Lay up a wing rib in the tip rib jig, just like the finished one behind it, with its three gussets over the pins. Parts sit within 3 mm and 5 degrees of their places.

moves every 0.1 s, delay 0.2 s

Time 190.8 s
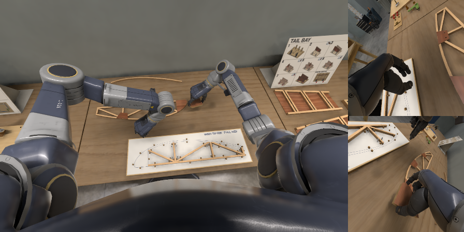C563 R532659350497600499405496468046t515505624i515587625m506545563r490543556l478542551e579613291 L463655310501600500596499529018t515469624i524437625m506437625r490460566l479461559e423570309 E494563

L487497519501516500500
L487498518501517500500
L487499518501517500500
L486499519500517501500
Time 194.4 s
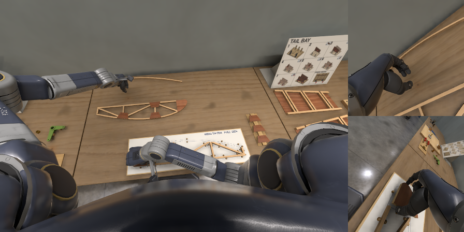C563 R458666270497600504401497487046t516505624i515587625m506545563r490543556l478542551e557631251 L426657375500600499510499400018t515470624i524437625m506437625r490460566l479461559e394561294 E494563

Rt499509500
hold
R502500499 L502498498
hold
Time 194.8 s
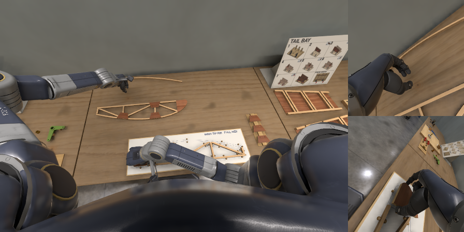C563 R458666270497600504401497487046t515505624i515587625m506545563r490543556l478542551e556631250 L426657375500600499510499400018t515470624i524437625m506437625r490460566l479461559e394561293 E494563

hold
hold
R502501500501500502500
R503503499502500504500e479493436
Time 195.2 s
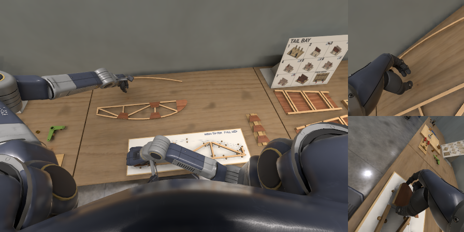C563 R458666270497600504401497487046t515505624i515587625m506545563r490543556l478542551e556631249 L426656374500600499510499400018t515470624i524437625m506437625r490460566l479461559e394561293 E494563

R503503496502500505500e483491447
R503503496502500504500
hold
hold
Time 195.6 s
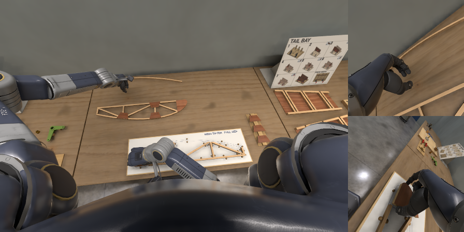C563 R458668270491599506401491487045t515505624i515587625m506545563r490543556l478542551e550628229 L427656375500600499510499400018t515470624i524437625m506437625r490460566l479461559e394560294 E494563

hold
hold
hold
hold
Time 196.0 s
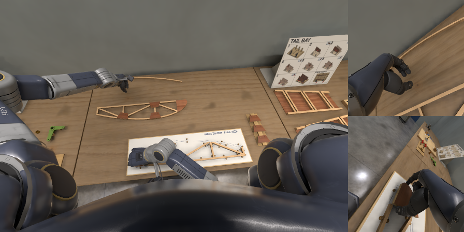C563 R458668270490599507401491487045t515505624i515587625m506545563r490543556l478542551e550628228 L427656374500600499510499400018t515470624i524437625m506437625r490460566l479461559e394560293 E494563

hold
hold
R501501500
R501502500500501501500
R502503499
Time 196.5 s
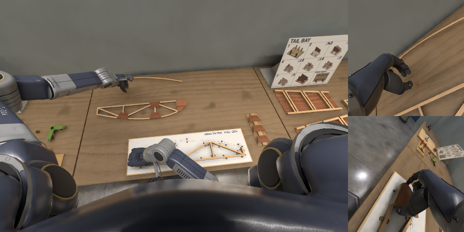C563 R458668270490599507401491487045t515505624i515587625m506545563r490543556l478542551e550628228 L426656375500600499510499400018t515470624i524437625m506437625r490460566l479461559e394560293 E494563

R502503498500500501500
R501503498
R501503498
R501504499
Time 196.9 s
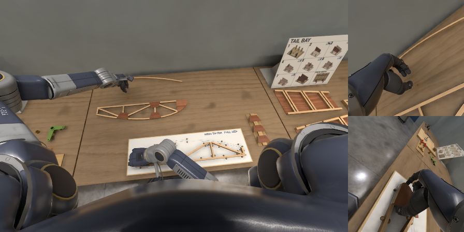C563 R459669270489599507401490488045t515505624i515587625m506545563r490543556l478542551e550628226 L426656375500600499510499400018t515470624i524437625m506437625r490460566l479461559e394560293 E494563

R501503499
R501502499
hold
hold
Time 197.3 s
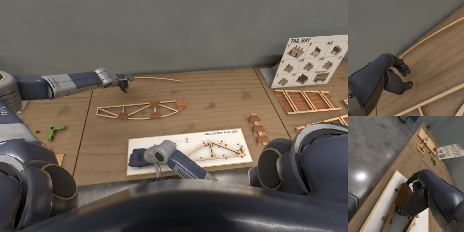C563 R458671270489599507401490488045t515505624i515587625m506545563r490543556l478542551e550627226 L426656374500600499510499400018t515470624i524437625m506437625r490460566l479461559e394560293 E494563

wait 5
Rt501508500
Rt500504500i500496500
Rt500499500i500501500
Rt500498500i500502500
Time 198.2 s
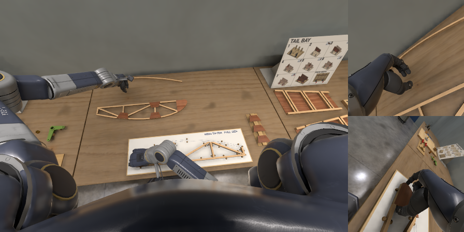C563 R458671270489599507401490488046t514505624i515588625m506545563r490543556l478542551e550627226 L426656375500600499510499400018t515470624i524437625m506437625r490460566l479461559e394560293 E494563

Rt500497500i500502500
Rt500497500i500502500
Rt500497500i500502500
Rt500497500
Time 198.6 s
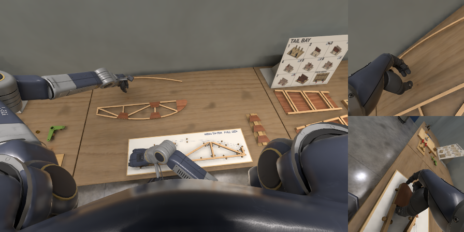C563 R458671270489599507401490488049t514503624i515590625m506545563r490543556l478542551e551627226 L427656375500600499510499400018t515470624i524437625m506437625r490460566l479461559e394560293 E494563

hold
Rt500498500
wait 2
R502491499t501498500
R503482500
R507472503500502501500t500501500i500501500m500499505r500498503l500500502
R514467509499505500500m500500506r500498506l501498505
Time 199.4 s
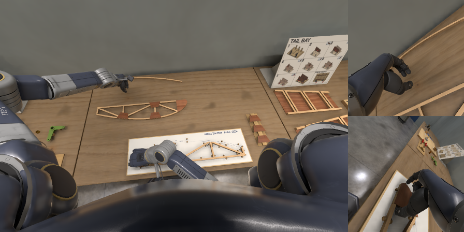C563 R459668270489599507401490488053t515500624i515592625m506545563r490543556l478542551e551627226 L427656375500600499510499400018t515470624i524437625m506437625r490460566l479461559e394560293 E494563

R525477518498509499500t500501500m500500506r500499504l500499503
R535490527499512499500m500500506r500501505l501498505e494493482
R540496529499513499500m500499505
R542497531498513498500
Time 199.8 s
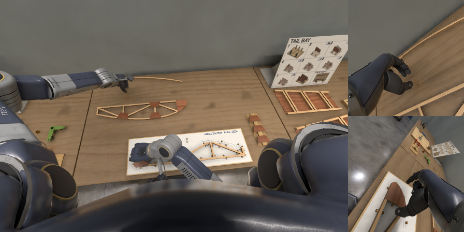C563 R467658276490599506401490498052t515501625i515592625m506544570r490541561l478540555e549626221 L427656374500600499510499400018t515470624i524437625m506437625r490460566l479461559e394560293 E494563

R540498531498513498500r500500502l500500502
R539498532498514498500e490500501
R538498532498514498500r500499501
R538499533499513498500r500499501
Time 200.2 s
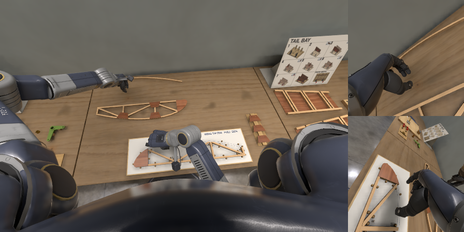C563 R484657290493600505402492519052t515501625i515593625m506543574r490541565l479539559e546624219 L426656375500600499510499400018t515470624i524437625m506437625r490460566l479461559e394560293 E494563

R538500533499513499500
R538500533498514499500
R538500532498514498500
R539500532498513498500
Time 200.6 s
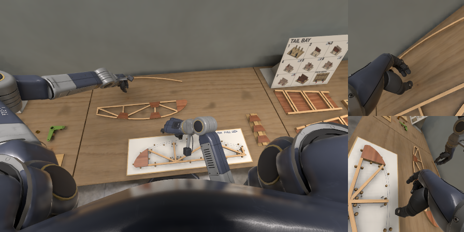C563 R501656305496600504408495539052t515501625i515593625m506543574r490540566l479539560e544627225 L426656374500600499510499400018t515470624i524437625m506437625r490460566l479461559e394560293 E494563

R539500532499513499500
R540500530499514499500
R542500526499515499500
R543499523499515499500
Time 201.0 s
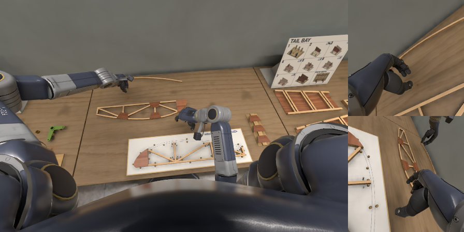C563 R518657319498600501418498557052t515501625i515593625m506543574r490540566l479539560e546630235 L426656374500600499510499400018t515470624i524437625m506437625r490460566l479461559e394560293 E494563

R544499519500516499500
R545500516500517499500
R547500515500517500500
R549499515501517500500
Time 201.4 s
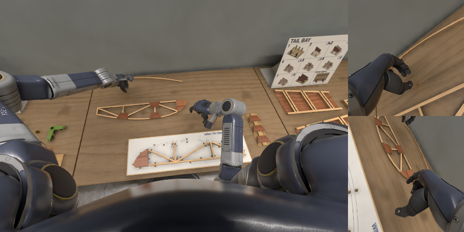C563 R537657329499600500434499575052t515501625i515593625m506543574r490540566l479539560e547631240 L426656374500600499510499400018t515470624i524437625m506437625r490460566l479461559e394560293 E494563

R550499514501517499500
R550499514500517499500
R549500515500517500500
R549500514500517500500
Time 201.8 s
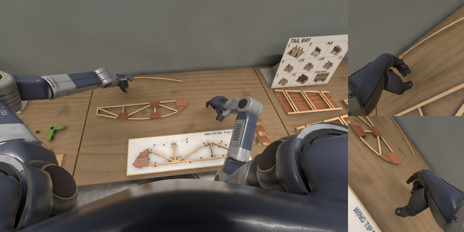C563 R559656336500600501456499590052t515501625i515593625m506543574r490540566l479539560e550631246 L426656374500600499510499400018t515470624i524437625m506437625r490460566l479461559e394560293 E494563

R548500513500517499500
R545500511500516499500
R534500508500512500500e514498510
R521499506501508500500
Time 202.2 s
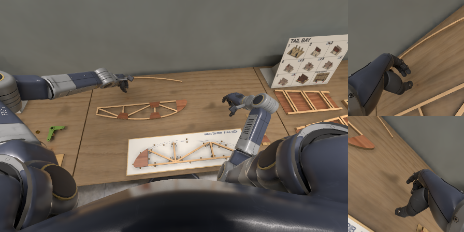C563 R580657342500600500480500598052t515501625i515593625m506543574r490540566l479539560e556631254 L426656374500600499510499400018t515470624i524437625m506437625r490460566l479461559e394560293 E494563

R509499503
hold
R499499499500500499500
hold
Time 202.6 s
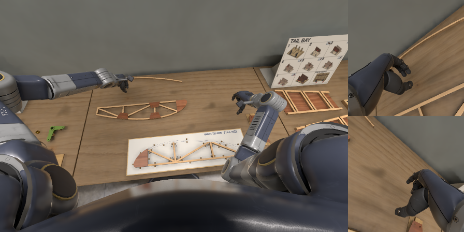C563 R588657345499600501490499600052t515501625i515593625m506543574r490540566l479539560e558631255 L426656374500600499510499400018t515470624i524437625m506437625r490460566l479461559e394560293 E494563

hold
hold
hold
hold
R499500499
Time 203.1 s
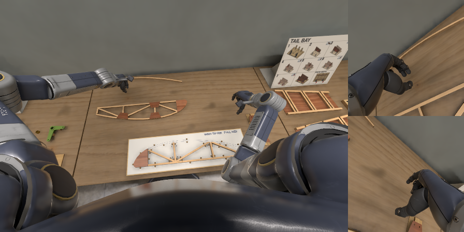C563 R588657345500600500490500600052t515501625i515593625m506543574r490540566l479539560e558631255 L426656374500600499510499400018t515470624i524437625m506437625r490460566l479461559e394560293 E494563

hold
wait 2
B502497500
B508487500
B516475501
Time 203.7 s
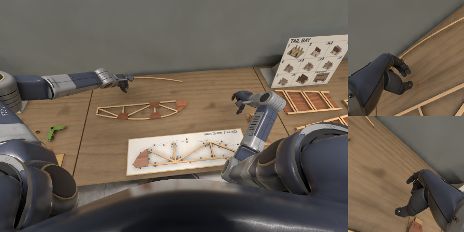C563 R588657345500600500490500600052t515501625i515593625m506543574r490540566l479539560e559631255 L426656374500600499510499400018t515470624i524437625m506437625r490460566l479461559e394560293 E494563

B523464501
B527456501
B529453501
B528455501
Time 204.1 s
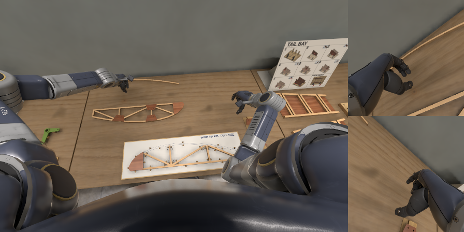C563 R589657346501600501490499600052t515501625i515593625m506543574r490540566l479539560e563631258 L428656375500600500510500400018t515470624i524437625m506437625r490460566l479461559e399561297 E494563

B524462501
B517472501
B509485500
hold
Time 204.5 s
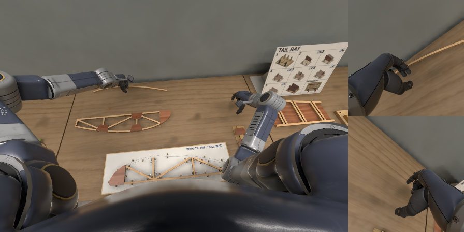C563 R587658344500600500490500600052t515501625i515593625m506543574r490540566l479539560e557631254 L425656374499600499510499400018t515470624i524437625m506437625r490460566l479461559e393560292 E494563

hold
hold
hold
hold
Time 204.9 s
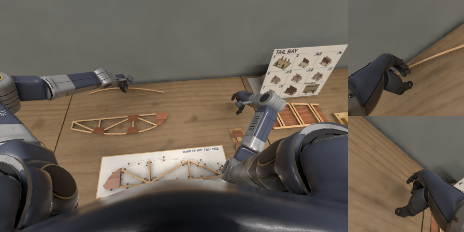C563 R587656345500600501490499600052t515501625i515593625m506543574r490540566l479539560e558631255 L426656374500600500510500400018t515470624i524437625m506437625r490460566l479461559e394560293 E494563

hold
hold
hold
hold
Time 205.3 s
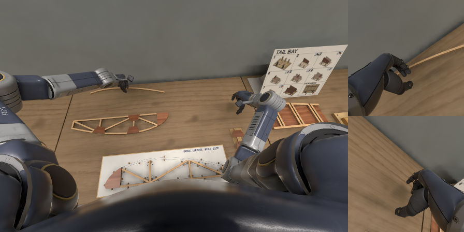C563 R587657345500600500490500600052t515501625i515593625m506543574r490540566l479539560e558631255 L426656374500600499510499400018t515470624i524437625m506437625r490460566l479461559e393560293 E494563

L498502500500501500500t500508500i500492500m500492500
L497506504500502500500t500517500i500483500m500484500
L495510507500504500500t500523500i500477500m500479500e503513501
L492513509500505500500t500526500i500475500m500475500e502519499
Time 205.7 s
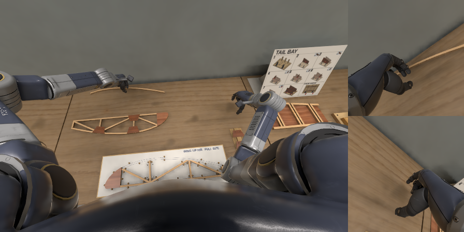C563 R588657345500600501490500600052t515501625i515593625m506543574r490540566l479539560e559631255 L426657375500600499509499400027t515474625i524432625m507432625r490460566l479461559e395561294 E494563

L490516510501505500500t500522500i500480501m500477500
L490517511501505500500t500515499
L492517510501505500500i500494499
L495517508501504500500
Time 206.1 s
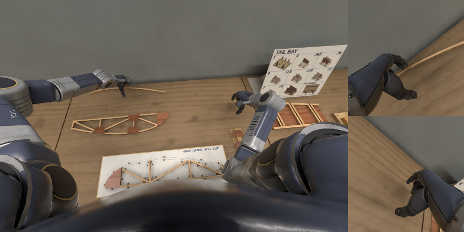C563 R588657345500600500490500600052t515501625i515593625m506543574r490540566l479539560e558631255 L422664379500600499501499400088t515505625i524401626m507402626r490460566l479461559e397569294 E494563

L498513505
L500508502
L501503500
hold
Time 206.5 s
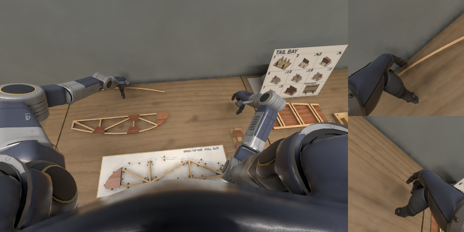C563 R588657345500600500490500600052t515501625i515593625m506543574r490540566l479539560e558631255 L420671383500600500497500400093t515508624i524401627m507398626r490460566l479461559e400576295 E494563

hold
hold
hold
L501500500
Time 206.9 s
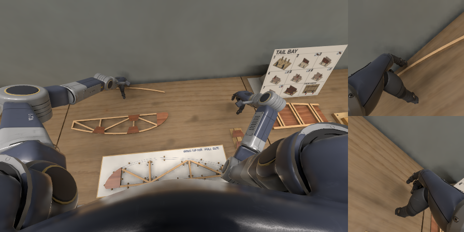C563 R588657345500600500490500600052t515501625i515593625m506543574r490540566l479539560e558631255 L420671383500600500497500400093t515508624i524401627m507398626r490460566l479461559e400576295 E494563

L501501501
L502502501
L503502501
L503503500
L502504500
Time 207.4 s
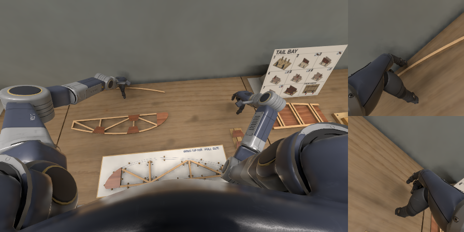C563 R588657345500600500490500600052t515501625i515593625m506543574r490540566l479539560e558631255 L421672384500600500497500400093t515508624i524402627m507398626r490460566l479461559e401577296 E494563

L501504499
L501504499
L500505499
L500504498
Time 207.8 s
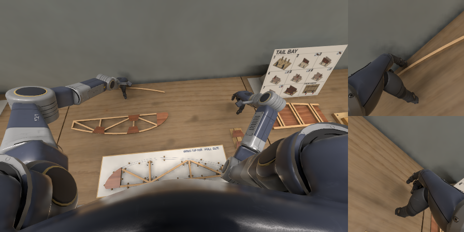C563 R588657345500600500490500600052t515501625i515593625m506543574r490540566l479539560e558631255 L421674385500600500497500400093t515508624i524402627m507398626r490460566l479461559e403579296 E494563

L500502498
L500501498
L500500499
hold
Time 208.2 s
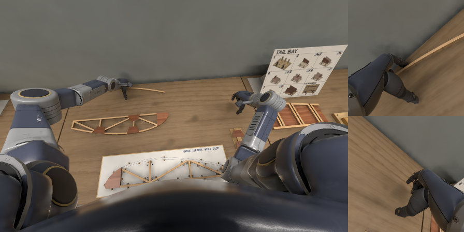C563 R588657345500600500490500600052t515501625i515593625m506543574r490540566l479539560e558631255 L421676385500600500497500400093t515508624i524402627m507398626r490460566l479461559e403581296 E494563

hold
hold
Lt500491501i500503499m500507500
Lt500487501i500506499m500511500
Lt500489500i500507499m500511500
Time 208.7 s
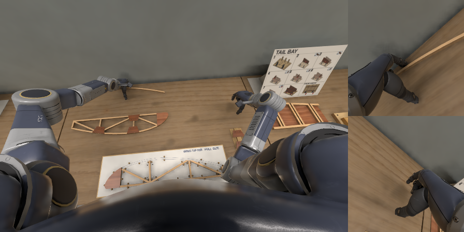C563 R588657345500600500490500600052t515501625i515593625m506543574r490540566l479539560e558631255 L421676385500600500497500400093t515508624i524401627m507398626r490460566l479461559e403581296 E494563

Lt500492499i500508499m500511499
Lt500492500i500510500m500512500
Lt500490500i500511500m500512500
Lt500490500i500511500m500512500
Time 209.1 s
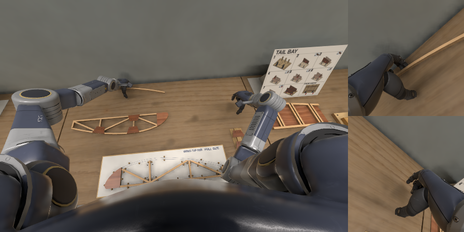C563 R588657345500600500490500600052t515501625i515593625m506543574r490540566l479539560e558631255 L421676385500600500497500400066t515493625i523412625m507413625r490460566l479461559e403581296 E494563

Lt500491500i500511500m500512500
Lt500491500i500512500m500512500
Lt500490500i500512500m500505500
Lt500489500i500506500m500506500
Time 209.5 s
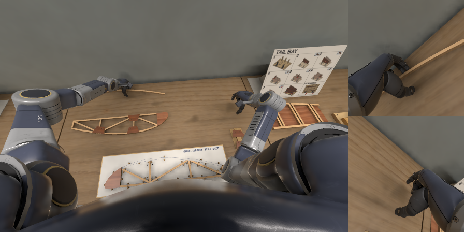C563 R588657345500600500490500600052t515501625i515593625m506543574r490540566l479539560e558631255 L421676385500600500497500400039t515482625i523426626m507429626r490460566l479461559e403581296 E494563

Lt500495500i500505500
Lt500499499i500502499m500501499
Lt500495498i500504499m500503499r500500499l500500499
Lt500498500i500501500m500501500r500500501l501500500
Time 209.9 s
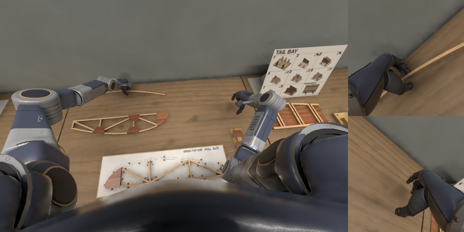C563 R588657345500600500490500600052t515501625i515593625m506543574r490540566l479539560e558631255 L421676385500600500497500400020t515472625i523436626m507436626r490460566l479461559e403581296 E494563

Lr500500501l500500501
Li500499500l500500501
hold
hold
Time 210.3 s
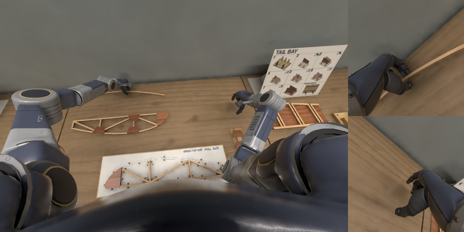C563 R588657345500600500490500600052t515501625i515593625m506543574r490540566l479539560e558631255 L421676385500600500497500400018t515470625i524437625m507437625r490460567l479461560e403581296 E494563

L500500498
L500501498
hold
L501500499
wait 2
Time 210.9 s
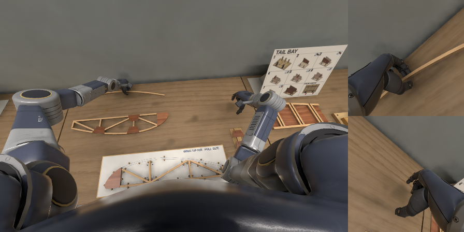C563 R588657345500600500490500600052t515501625i515593625m506543574r490540566l479539560e558631255 L421677385500600500497500400018t515470625i524437625m507437625r490460567l479461560e404581296 E494563

hold
Lt500494500i500504500m500505500
hold
Lt500493500i500504501m500505500
Lt500493499i500504500m500506500
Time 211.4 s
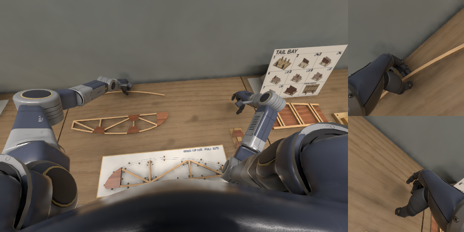C563 R588657345500600500490500600052t515501625i515593625m506543574r490540566l479539560e558631255 L421677385500600500497500400012t515467625i524440625m507441626r490460567l479461560e404581296 E494563

Lt500493499i500506500m500506500
Lt500497500i500506500m500501500
Lt500498499i500503500m500502499
Lt501493497i499502498m499504498r500500499l500500499
